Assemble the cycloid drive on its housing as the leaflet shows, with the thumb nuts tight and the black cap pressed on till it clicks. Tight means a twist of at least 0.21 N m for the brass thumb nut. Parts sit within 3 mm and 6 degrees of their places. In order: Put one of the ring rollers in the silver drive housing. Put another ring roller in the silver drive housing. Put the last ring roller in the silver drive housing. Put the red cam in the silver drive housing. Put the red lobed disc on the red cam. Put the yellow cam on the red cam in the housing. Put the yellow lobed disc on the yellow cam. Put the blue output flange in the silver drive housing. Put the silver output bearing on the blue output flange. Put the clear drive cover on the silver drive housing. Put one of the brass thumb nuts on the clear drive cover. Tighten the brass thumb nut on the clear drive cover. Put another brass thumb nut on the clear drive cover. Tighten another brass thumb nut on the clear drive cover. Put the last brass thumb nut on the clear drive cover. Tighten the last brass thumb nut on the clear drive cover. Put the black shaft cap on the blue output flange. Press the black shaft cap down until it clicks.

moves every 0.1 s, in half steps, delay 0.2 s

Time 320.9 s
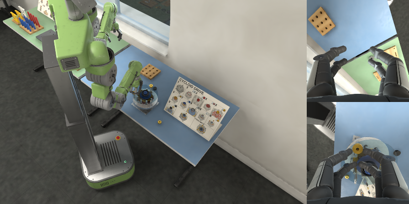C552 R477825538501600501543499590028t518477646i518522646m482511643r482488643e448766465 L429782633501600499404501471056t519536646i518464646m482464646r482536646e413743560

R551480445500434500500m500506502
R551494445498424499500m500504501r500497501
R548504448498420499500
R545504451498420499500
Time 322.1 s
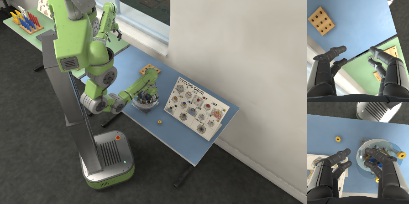C552 R502820510498600501410498544034t518475646i518525647m482525646r482475646e448760453 L428782633501600499404501471056t519536646i518464646m482464646r482536646e413743560

R537530459499422497500
R533542465500422500500
R526552471500420500500
R519556478501420498500
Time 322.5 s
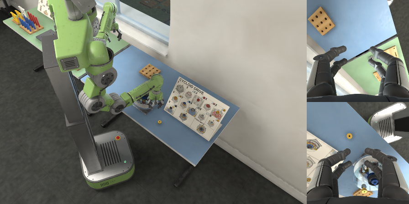C552 R510825501498600500401498487034t518475646i518525647m482525646r482475646e450760453 L428782633501600499404501471056t519536646i518464646m482464646r482536646e413743560

R513564484501422498500
R509568488501426498500
R505576491501442498500
R502580494501462498500
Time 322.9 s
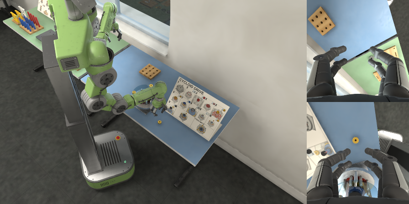C552 R514838496498600499424498435034t518475646i518525647m482525646r482475646e453762454 L428782633501600500404501471056t519536646i518464646m482464646r482536646e413743560

R501566496
R499548497501496496500
R497524497
hold
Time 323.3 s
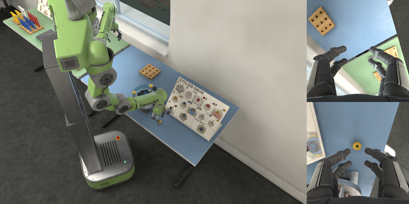C552 R515853494498600499441498419034t518475646i518525647m482525646r482475646e456765456 L428782633501600500404501471056t519536646i518464646m482464646r482536646e413743560

hold
R498498499500500500500
hold
R501502498
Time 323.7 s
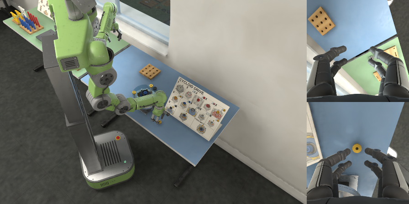C552 R515855494499600499441499419034t518475646i518525647m482525646r482475646e456765456 L428782633501600500404501471056t519536646i518464646m482464646r482536646e413743560

R498512499
R497522503
R497526503
R498526499
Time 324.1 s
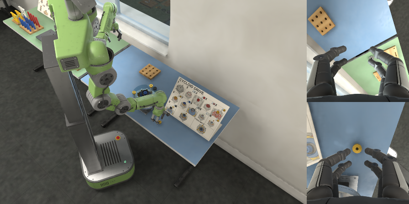C552 R514857494499600499441499419034t518475646i518525647m482525646r482475646e457766456 L428782633501600499404501471056t519536646i518464646m482464646r482536646e413743560

R501520498
R501514498
hold
hold
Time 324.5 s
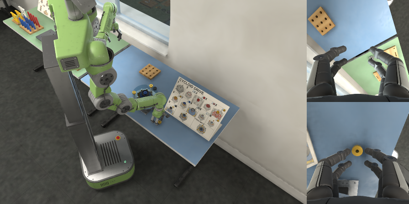C552 R515862495499600499441499419034t518475646i518525647m482525646r482475646e459766458 L428782633501600500404501471056t519536646i518464646m482464646r482536646e413743560

hold
R498500499t500505500i500495500m500495500r500505500
Rt500510500i500490500m500490500r500510500
Rt500505499i500491498m500492498r500509498
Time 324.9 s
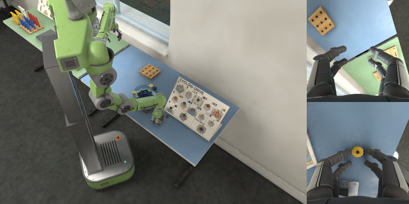C552 R515863495499600499441499419031t518476646i518524647m482524646r482476646e459766458 L428782633501600499404501471056t519536646i518464646m482464646r482536646e413743560

Rt501500500i500499500m500499500r500501500
Rt500499500m500497501r500503501
Rt500509497i500489496m500491497r500509497
Rt500519493i500475489m500477490r500523489
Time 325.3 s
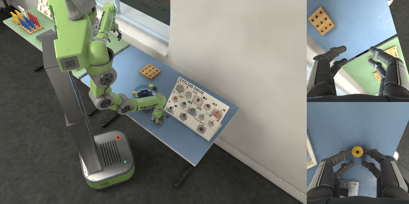C552 R515863495499600499441499419025t519479647i518520647m482518646r482482646e459767458 L428782633501600499404501471056t519536646i518464646m482464646r482536646e413743560

Rt500526487i500464480m500469481r500532481
Rt500524488i500466482m500478487r500522487
R499498497t500523489i500467483m500481490r500519490
Rt500522490i500468484m500482491r500518491
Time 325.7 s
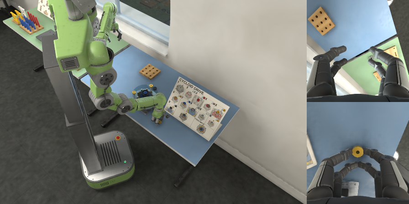C552 R515863495499600499441499419020t518483646i518518646m482505641r482495641e459767458 L428782633501600499404501471056t519536646i518464646m482464646r482536646e413743560

Rt500521491i500468485m500483491r500517491
Ri500469485m500483491
Rt500520492i500470486m500484492r500516492
Ri500471487m500485492r500515492
R498494499t500519492i500472488m500486493r500514493
R497484501t500518492i500473488m500487493r500513493
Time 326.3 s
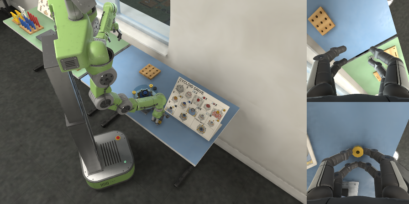C552 R514863495499600499441499419020t518483646i518518646m482506642r482495642e458767457 L428782633501600499404501471056t519536646i518464646m482464646r482536646e413743560

R497468501500494500500t500517493i500474489m500488494r500512494
R500450500500484500500i500475490m500489495r500511495
R500434500500466500500t500516494r500510495
R498424499500446500500i501476490m500490495
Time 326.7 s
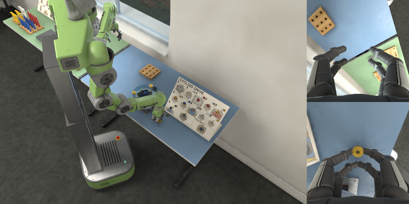C552 R514856495499600499446499416020t518483646i518519646m482506642r482495642e456765456 L428782633501600499404501471056t519536646i518464646m482464646r482536646e413743560

R498420499499432502500t500515494r500509495
R500418500499424502500i501478491m500491496r500509496e494468498
R500418504500422500500t500515494i501478491m500492496r500508496e498464499
R496420509499422502500i501479491
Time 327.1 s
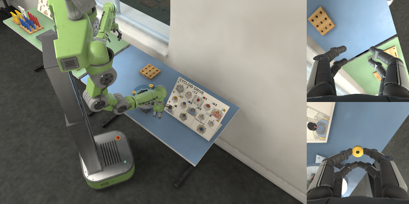C552 R515838495500600499496499400020t518482646i518518646m482506642r482495642e453761454 L428782633501600499404501471056t519536646i518464646m482464646r482536646e413743560

R491422512499426502500t500514494r500507496
R489426513499428502500i501479492r500507497
R483440517500434500500
R477460525500444500500
